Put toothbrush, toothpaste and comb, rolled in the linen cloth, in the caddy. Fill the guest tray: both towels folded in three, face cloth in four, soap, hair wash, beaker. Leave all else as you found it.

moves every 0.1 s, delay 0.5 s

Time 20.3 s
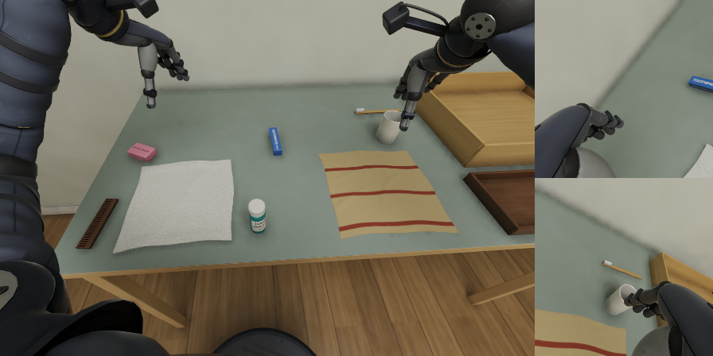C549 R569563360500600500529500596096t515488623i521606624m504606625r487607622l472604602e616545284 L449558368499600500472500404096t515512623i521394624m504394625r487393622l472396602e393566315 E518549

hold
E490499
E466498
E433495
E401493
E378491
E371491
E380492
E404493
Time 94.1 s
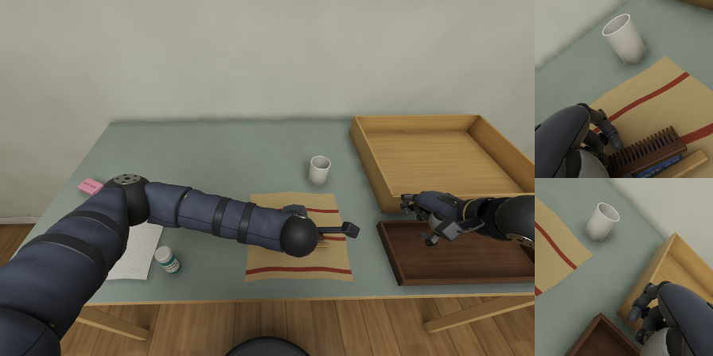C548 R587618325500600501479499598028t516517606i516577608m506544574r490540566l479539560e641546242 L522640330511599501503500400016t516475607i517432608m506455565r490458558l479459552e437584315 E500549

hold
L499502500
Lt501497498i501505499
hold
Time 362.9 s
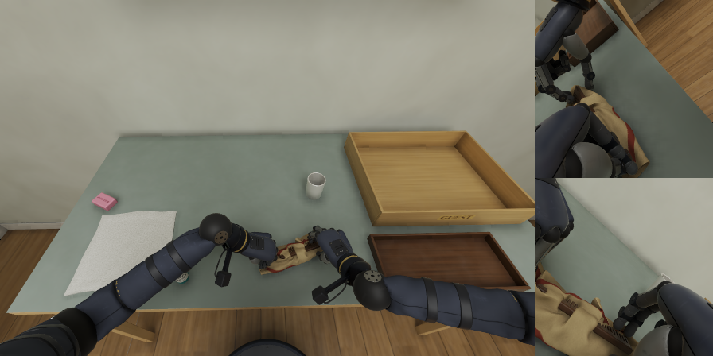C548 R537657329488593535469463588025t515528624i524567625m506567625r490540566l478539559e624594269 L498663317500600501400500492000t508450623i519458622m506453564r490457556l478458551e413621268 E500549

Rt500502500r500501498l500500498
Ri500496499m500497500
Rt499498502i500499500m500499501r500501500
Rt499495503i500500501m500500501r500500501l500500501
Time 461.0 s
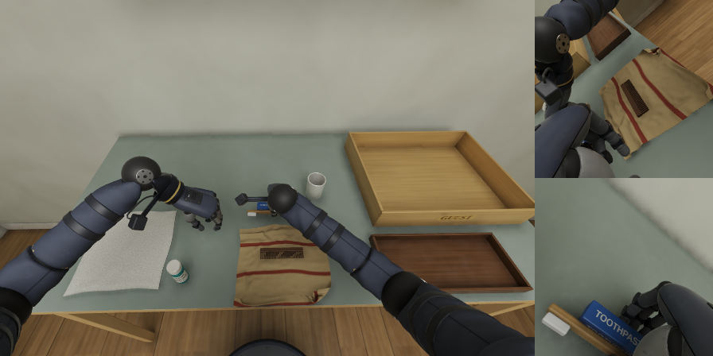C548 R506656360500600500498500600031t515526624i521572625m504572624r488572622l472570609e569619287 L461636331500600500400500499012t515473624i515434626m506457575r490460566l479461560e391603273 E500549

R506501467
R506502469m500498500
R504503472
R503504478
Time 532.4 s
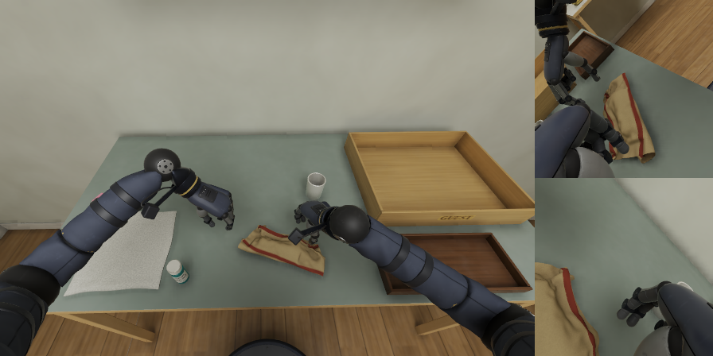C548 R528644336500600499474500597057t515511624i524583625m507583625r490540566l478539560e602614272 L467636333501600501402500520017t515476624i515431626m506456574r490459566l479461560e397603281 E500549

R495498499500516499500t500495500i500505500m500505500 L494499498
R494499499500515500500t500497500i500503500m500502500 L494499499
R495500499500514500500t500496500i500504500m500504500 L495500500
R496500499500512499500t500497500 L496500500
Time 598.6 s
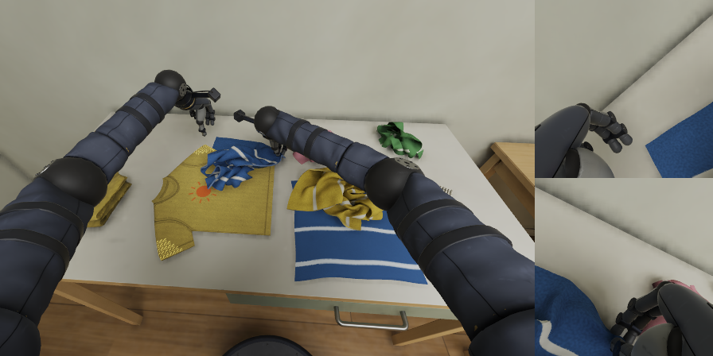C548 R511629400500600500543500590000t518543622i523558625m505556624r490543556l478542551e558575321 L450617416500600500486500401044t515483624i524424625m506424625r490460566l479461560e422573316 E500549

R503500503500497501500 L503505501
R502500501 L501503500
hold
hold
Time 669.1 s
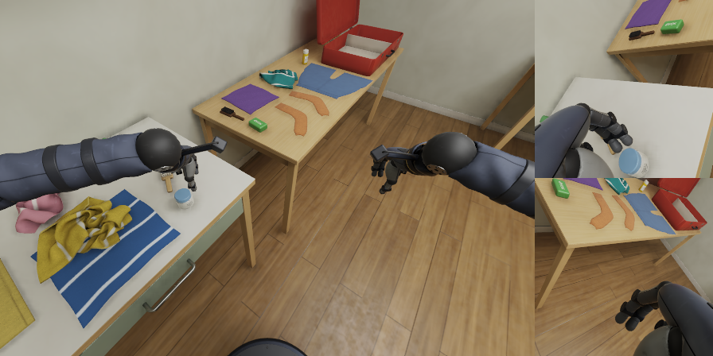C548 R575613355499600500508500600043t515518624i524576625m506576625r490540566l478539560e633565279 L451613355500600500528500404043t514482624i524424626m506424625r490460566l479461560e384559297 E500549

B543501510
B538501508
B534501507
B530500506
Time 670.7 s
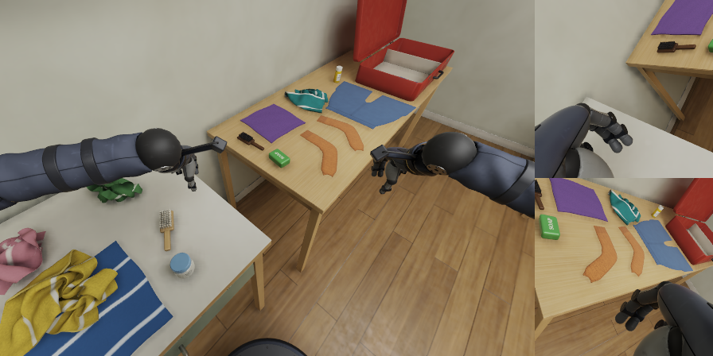C548 R575613355499600500508500600043t515518624i524576625m506576625r490540566l478539560e633565275 L451613355500600500528500404043t514482624i524424626m506424625r490460566l479461560e384559294 E500549

B500500557
R499500500 B500500563
B500500569
L499500500 B500500574
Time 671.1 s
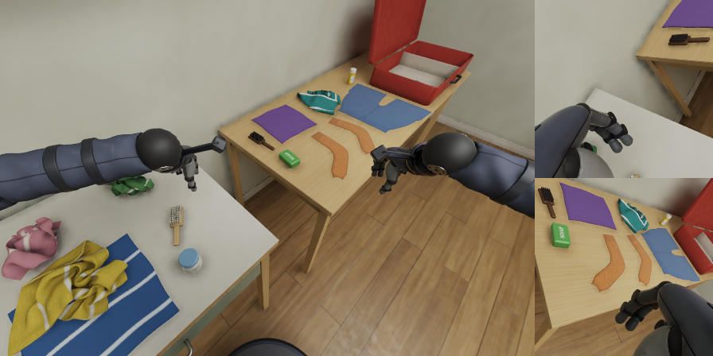C548 R575613355499600500508500600043t515518624i524576625m506576625r490540566l478539560e632565277 L451613355499600500528500404043t514482624i524424626m506424625r490460566l479461560e383559292 E500549

R499499500 B500500578
B500500580
B499500582
B499501582
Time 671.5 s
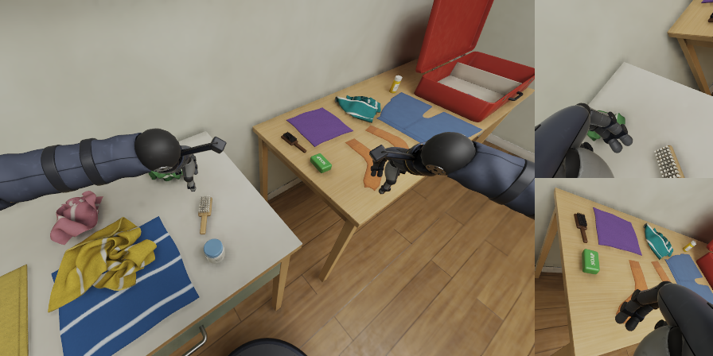C548 R575613356499600500508500600043t515518624i524576625m506576625r490540566l478539560e631566279 L451613355499600500528500404043t514482624i524424626m506424625r490460566l479461560e382559291 E500549

B500501581
B500501579
B500501577
B500501573
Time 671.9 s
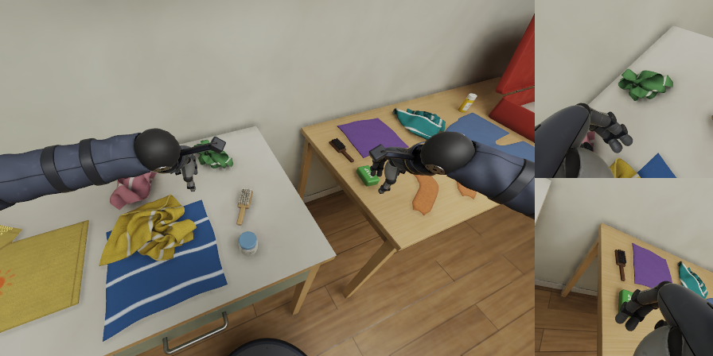C548 R575613356499600500508500600043t515518624i524576625m506576625r490540566l478539560e631566279 L450613355500600500528500404043t514482624i524424626m506424625r490460566l479461560e382559290 E500549

B500501568
B500501562
R501500499 B500501555
B500501547
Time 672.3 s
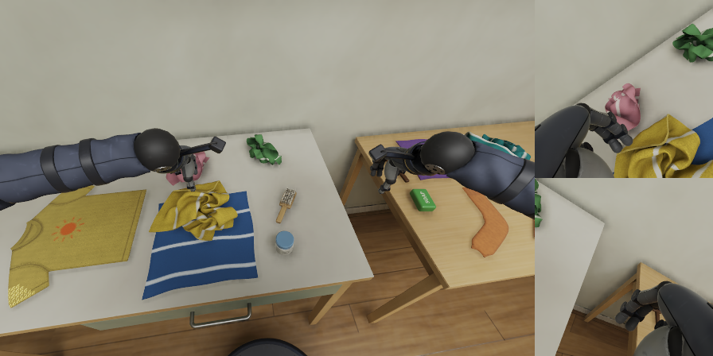C548 R575613356499600500508500600043t515518624i524576625m506576625r490540566l478539560e631566279 L450613355500600500528500404043t514482624i524424626m506424625r490460566l479461560e382559291 E500549

B499501539
L501500500 B499501531
R501500499 L502499500 B500501522
B500501513
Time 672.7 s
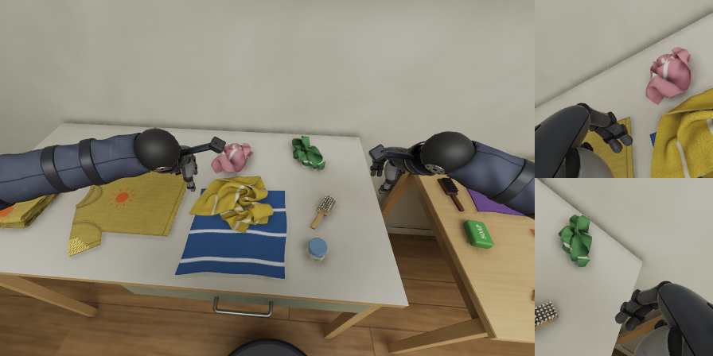C548 R575613356499600500508500600043t515518624i524576625m506576625r490540566l478539560e632566278 L450613355500600500528500404043t514482624i524424626m506424625r490460566l479461560e383559292 E500549

R502500500
hold
hold
hold
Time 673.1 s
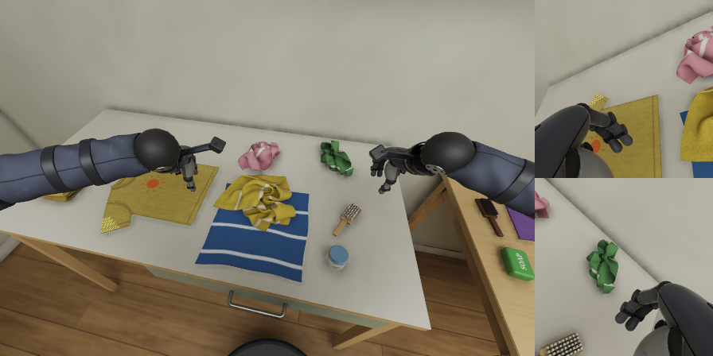C548 R575613356499600500508500600043t515518624i524576625m506576625r490540566l478539560e633566276 L451613355500600500528500404043t514482624i524424626m506424625r490460566l479461560e384560294 E500549

L500500500
hold
hold
hold
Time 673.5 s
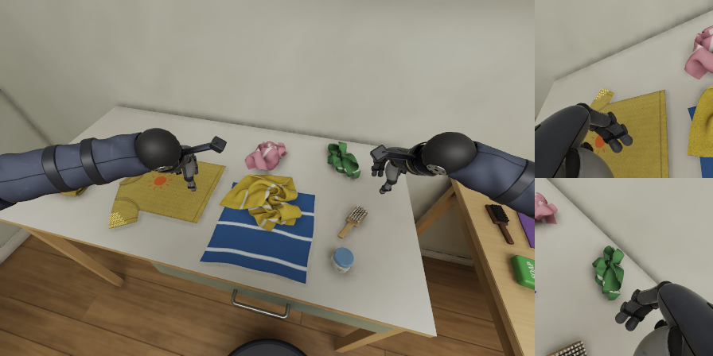C548 R575613355499600500508500600043t515518624i524576625m506576625r490540566l478539560e633565275 L451613355500600500528500404043t514482624i524424626m506424625r490460566l479461560e384559295 E500549

R497500501 L502503500500498500500 B500500500
R493501503 L503507502500495500500
R488503506500501500500 L506512504500492500500
R484504508 L508516505500490500500
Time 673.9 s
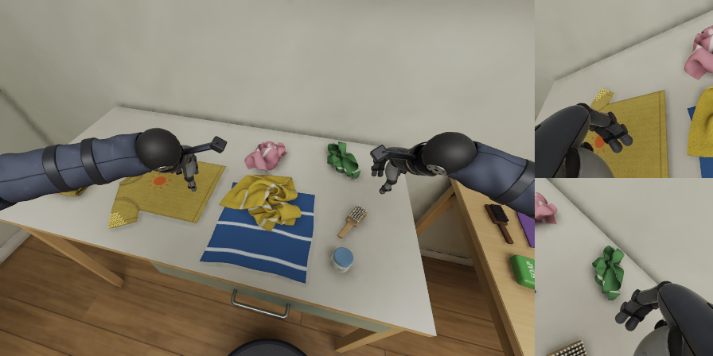C548 R575613355499600500508500600043t515518624i524576625m506576625r490540566l478539560e633565275 L451613355500600500528500404043t514482624i524424626m506424625r490460566l479461560e385559295 E500549

R480505509500501500500 L510520506500487500500
R477505511500502500500 L512522508500484500500
R475505511 L513524507500483500500
R475506511500501499500 L513525508500483501500
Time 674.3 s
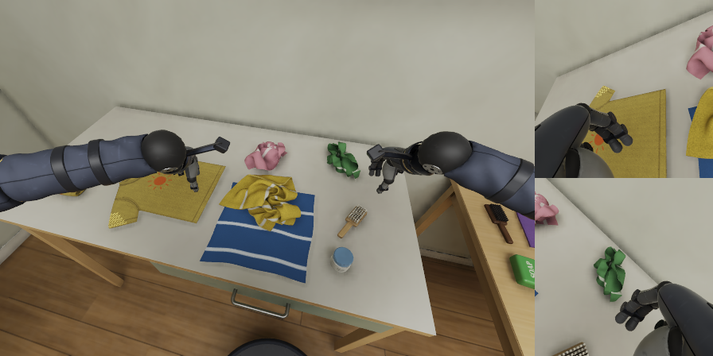C548 R573613357499600500508500600043t515518624i524576625m506576625r490540566l478539560e631567278 L452616357500600500534500406043t514482624i524424626m506424625r490460566l479461560e387561298 E500549

R476506511500501499500 L513524508500484501500e529514515
R476505512500502500500 L513524508500484500500e528513513
R475505512500502500500 L512523509500483500500
R475505512 L512524508500484500500
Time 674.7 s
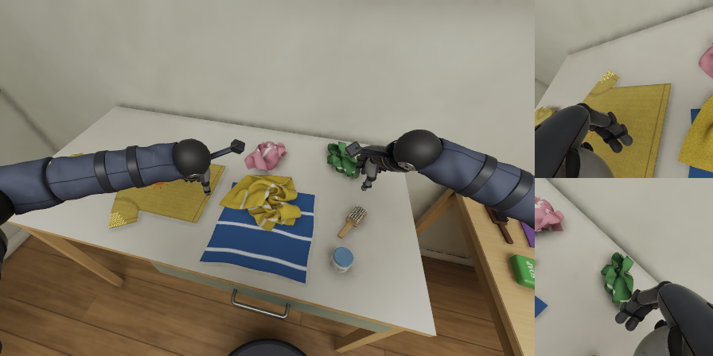C548 R563616361499600500510500599043t515518624i524576625m506576625r490540566l478539560e625572287 L457625360500600500554500416043t514482624i524424626m506424625r490460566l479461560e397568304 E500549

R479504511500501500500 L511520508500486500500
R483503509 L509517506500488500500
R487503506501501500500e489500510 L507511504501491500500
R491502503 L505508502501494500500
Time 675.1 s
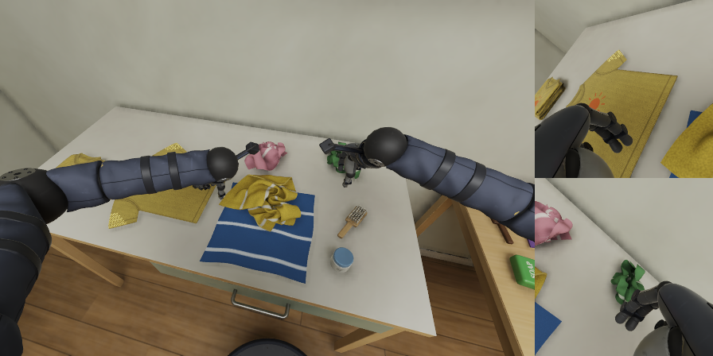C548 R552618366500600500513500599043t515518624i524576625m506576625r490540566l478539560e616576296 L463636363500600499573500432043t514482624i524424626m506424625r490460566l479461560e409575310 E500549

R495501501
hold
L500500500
hold
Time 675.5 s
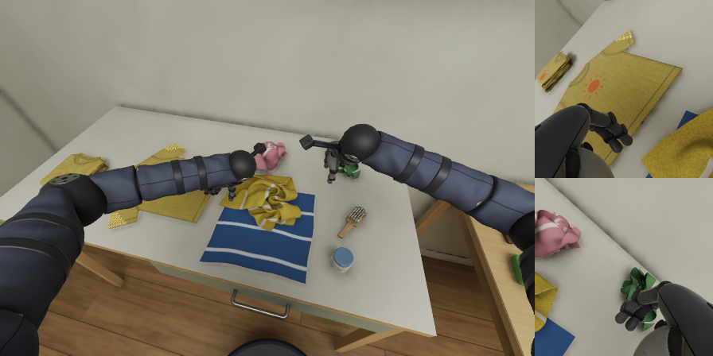C548 R544620370500600500514500599043t515518624i524576625m506576625r490540566l478539560e609578302 L467643366500600499585500447043t514482624i524424626m506424625r490460566l479461560e419580312 E500549

hold
L501502500
L501505501500499500500
L502509503500498500500
L503512503500497500500
L503514503500497500500
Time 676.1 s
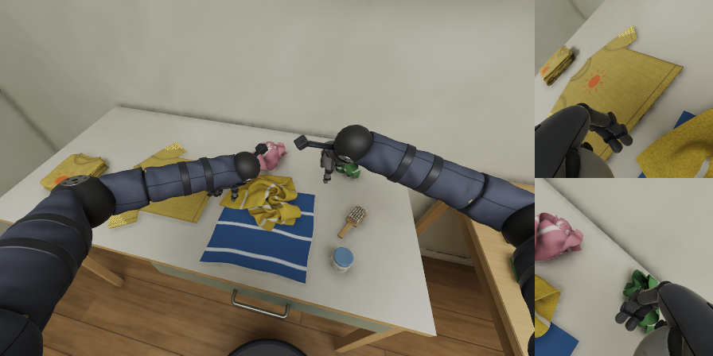C548 R543620370500600500514500599043t515518624i524576625m506576625r490540566l478539560e608578302 L467644367500600500586500449043t514482624i524424626m506424625r490460566l479461560e420581313 E500549

L503514503500496500500
L502513501500497500500
L500511500
L500509500
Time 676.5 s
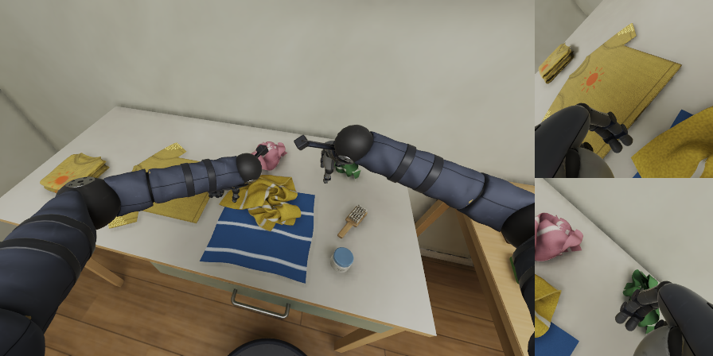C548 R543620370500600500514500599043t515518624i524576625m506576625r490540566l478539560e608578302 L468648368500600499587500451043t514482624i524424626m506424625r490460566l479461560e423583313 E500549

L500509500e503501500
L500508499500499500500
R500500500 L500505500
L500503500
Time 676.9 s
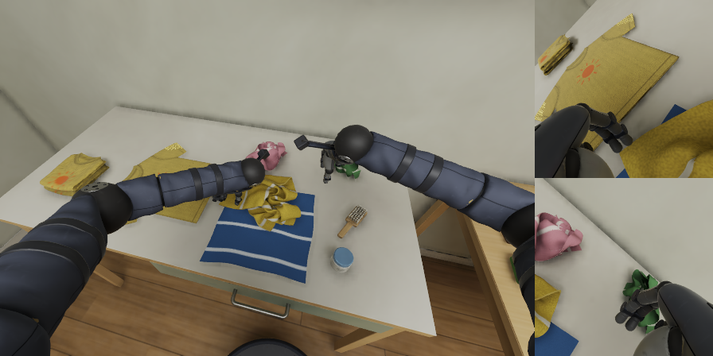C548 R543620370500600500514500599043t515518624i524576625m506576625r490540566l478539560e608578302 L469654368500600499589500454043t514482624i524424626m506424625r490460566l479461560e426586312 E500549

hold
Lt501501500
hold
hold
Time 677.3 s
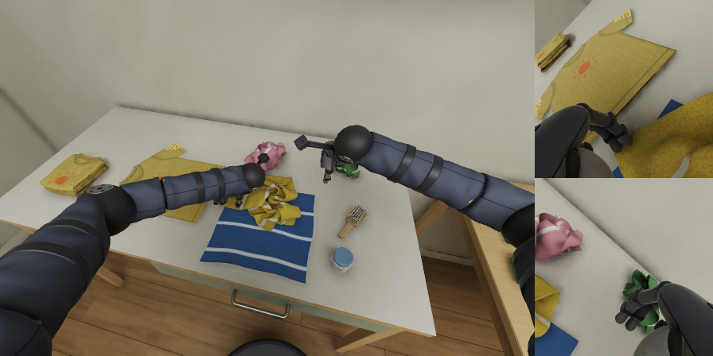C548 R543620370500600500514500599043t515518624i524576625m506576625r490540566l478539560e608578302 L469657368500600499589500455043t514482624i524424626m506424625r490460566l479461560e428587312 E500549

Lt500497500i500502500m500501500
Lt501491499i500505499m500504499r500500498l500500498
Lt501486498i499507499m500506499r500500497
Lt501488498i499507499m500506499l501500497
L500501499t500489498i499507499m500506499r500500497
Lt500496500r500500497l501499497
Li500503500r500500497
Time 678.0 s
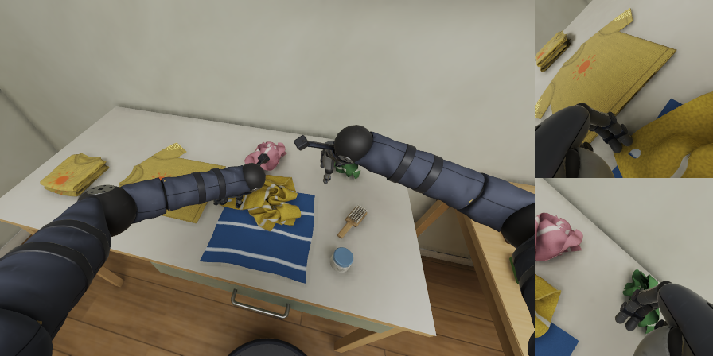C548 R543620370500600500514500599043t515518624i524576625m506576625r490540566l478539560e608578303 L469657369500600500589500455039t515480624i524426625m506425625r490460565l479461559e428587312 E500549

Lt500502501m500501501r500500497l500500498
Lt500501501m500501501r500500497l500500498
Lt499502501r500499498
Lt500497500i500503500m500503500l500499498
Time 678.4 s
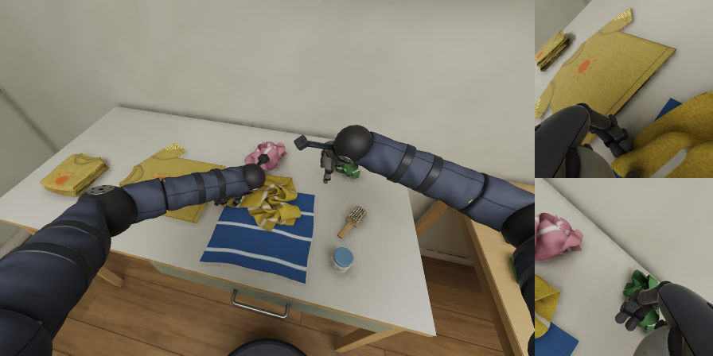C548 R543620370500600500514500599043t515518624i524576625m506576625r490540566l478539560e608578302 L469658368500600499589500455017t516466622i523434624m506433624r490460562l479460556e428587312 E500549

hold
Lt500492498i500505499m500505499r499498499l500499499
Lt500490497i500506499m500506499
Lt501485495i499508498m499508497
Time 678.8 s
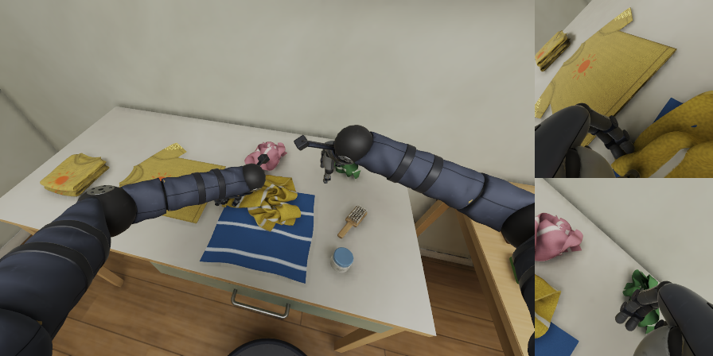C548 R543620370500600500514500599043t515518624i524576625m506576625r490540566l478539560e608578303 L469657368500600499589500455018t516467623i523435624m506434624r491460558l479460553e428587312 E500549

Lm499508497r500499499l500500499
Lt501485494i499508498m499509497
hold
Lt501485493i499509497m500508497
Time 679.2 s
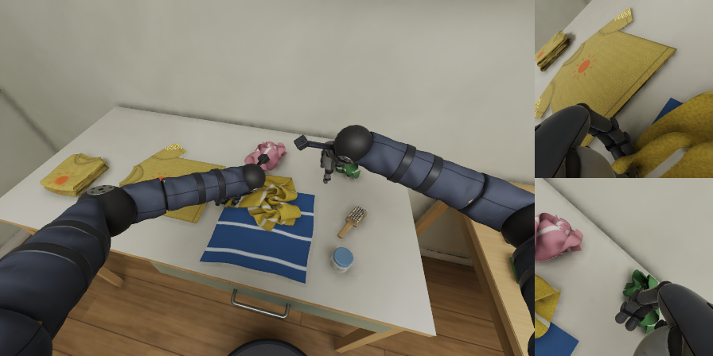C548 R543620370500600500514500599043t515518624i524576625m506576625r490540566l478539560e608578302 L469658368500600499589500455009t516463622i523440624m506438624r490458557l478459552e428587312 E500549

Lt501483493i499510497m500509497l500499500
hold
hold
Lt501481492i498511496m500509496
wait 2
Lm500509496
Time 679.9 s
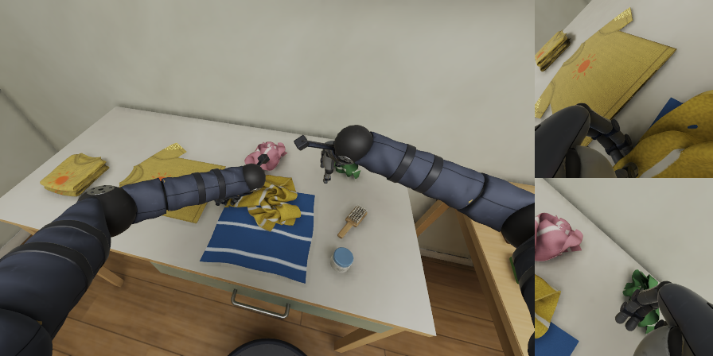C548 R543620370500600500514500599043t515518624i524576625m506576625r490540566l478539560e608578302 L469657368500600499589500455002t517460622i523442625m506443624r490457556l478458551e428587312 E500549

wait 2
R499500500 L498498501500502500500
L497494501500504500500m499509496
R498500501 L495489502500505500500
R497500501 L494485503500507500500
R495501501 L491484505500509500500
R493502501 L489486506500512500500
R492502502 L487491507500514500500
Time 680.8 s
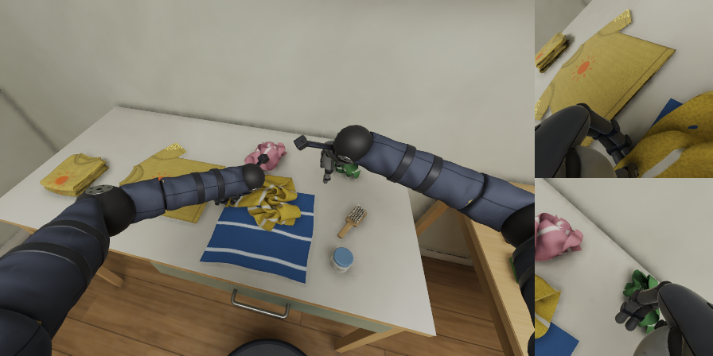C548 R543620370500600500514500599043t515518624i524576625m506576625r490540566l478539560e608578302 L468656368500600499588500453002t518460622i523442625m506443624r490457556l478458551e426586312 E500549

R491501502 L487494508500515500500
R491501503500501500500 L487495510500516500500e481488497
R490502504 L488496512500517500500
R489502505500501500500 L488496514500517500500i499512496
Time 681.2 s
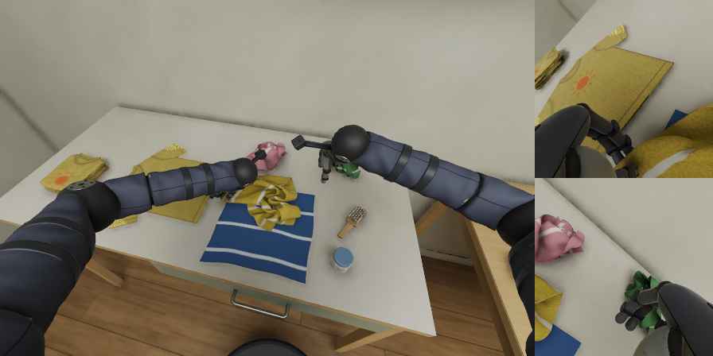C548 R541621371500600500514500599043t515518624i524576625m506576625r490540566l478539560e606578304 L465650370499600499581500441002t518460622i523442625m506443624r490457556l478458551e419582312 E500549

R488502505 L488497514500517500500
R487503505 L488497515500516499500
R487503504 L489499515500516499500t499480492m499509496
R486504505500501500500 L492500515501515500500
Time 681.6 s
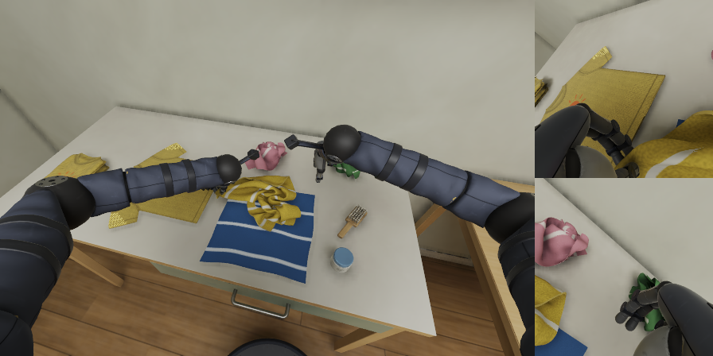C548 R537622372500600500515500599043t515518624i524576625m506576625r490540566l478539560e603579306 L459648375499600500564500424002t518460622i523442625m506444624r490457556l478458551e411578310 E500549

R484504506 L493500515501515500500
R482505506500501500500 L495500516500515500500i497513495e497493501
R481506506500501500500 L496500518500514500500
R480507507500502500500 L497500519500514499500t498480491m500509496
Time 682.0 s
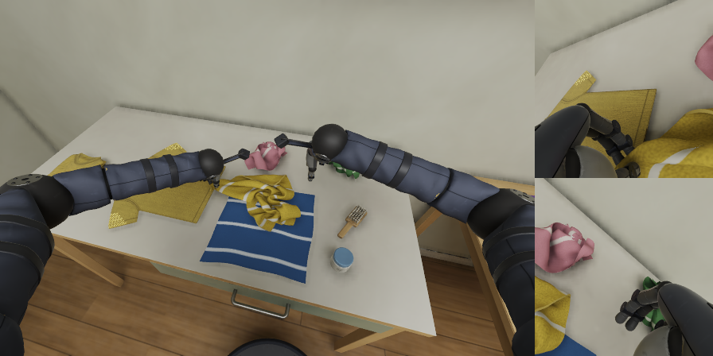C548 R531623374500600500516500599043t515518624i524576625m506576625r490540566l478539560e598580309 L454647381499600499543500410002t519460622i524442625m506444624r490457556l478458551e405575308 E500549

R479508507 L498500518500514499500
R481507506 L498499516501513500500
R484506505e484500506 L499499514501511500500
R488505503501501500500e489499504 L500499511500508500500
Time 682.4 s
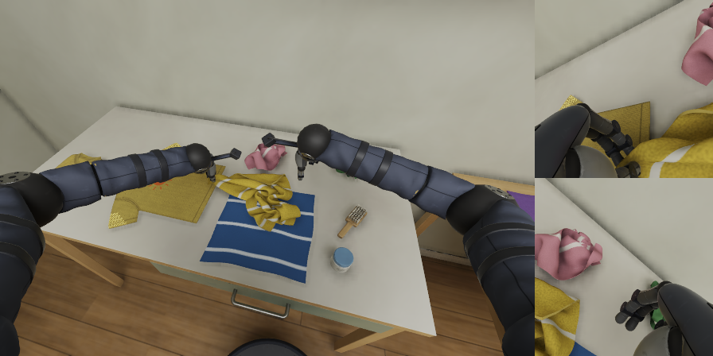C548 R524625377500600500517500598043t515518624i524576625m506576625r490540566l478539560e590582312 L452647388499600500523500403001t520460623i523442625m505444624r490457556l478458551e404573308 E500549

R492503502 L500499507500505500500
R496502501 L500499503
hold
hold
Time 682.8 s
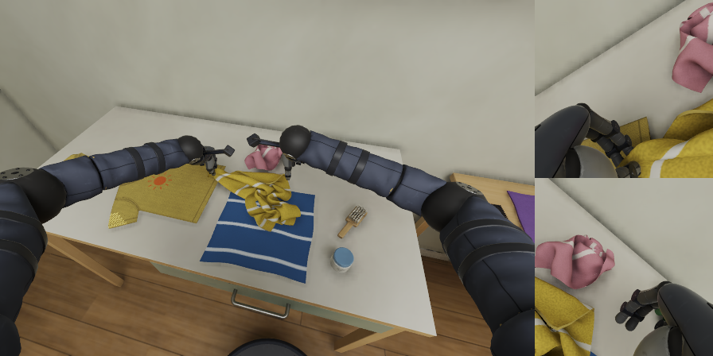C548 R516628379500600499519500598043t515518624i524576625m506576625r490540566l478539560e582583315 L451647395499600500503500400001t520460623i523442625m505445624r490457556l478458551e406572309 E500549

hold
R498501501500499500500 L500500500500503500500
R496503502500498500500 L500499500500506500500
R492507504500496500500 L500498501500508500500
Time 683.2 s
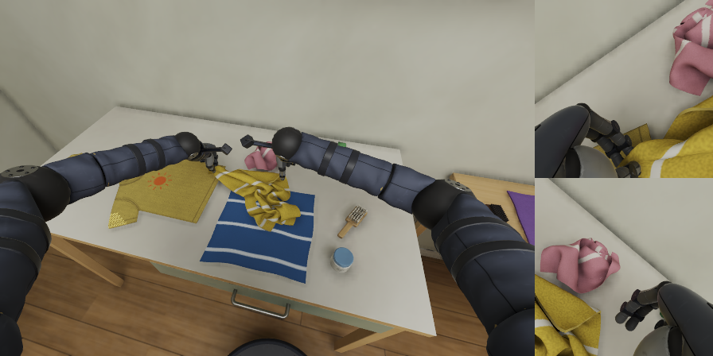C548 R513629380500600500520500598043t515518624i524576625m506576625r490540566l478539560e579583315 L451647397499600500499500400001t520460623i523442625m505445624r490457556l478458551e407572310 E500549

R490510506500495500500t500501500m500499500 L500497501500511500500
R488511507500494500500i500499500 L499497501500513500500
R488511508500493500500i500499500 L499497501500514500500
R488511507500493500500t500501500 L499496500500514500500
R489510506500494500500 L500496500500513499500
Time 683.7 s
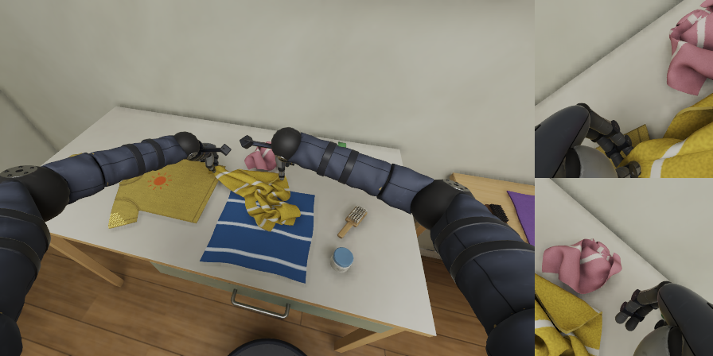C548 R513630380500600500518500598043t515518624i524576625m506576625r490540566l478539560e578583315 L451647397499600500495500400001t520460623i523442625m505445624r490457556l478458551e406572310 E500549

R491508505500496500500 L500498500500510499500
R494505503 L500499500500507500500e500499500
R497502501501499501500
hold
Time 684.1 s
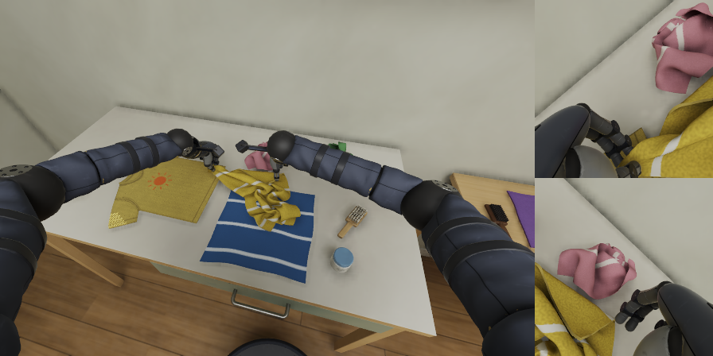C548 R507635384500600500508500600042t515518624i524575625m506575625r490540566l478539560e573585316 L451645397499600500474500404001t521460623i523442625m505446624r490457556l478458551e405571309 E500549

R501500500500500500500
hold
hold
R498502500
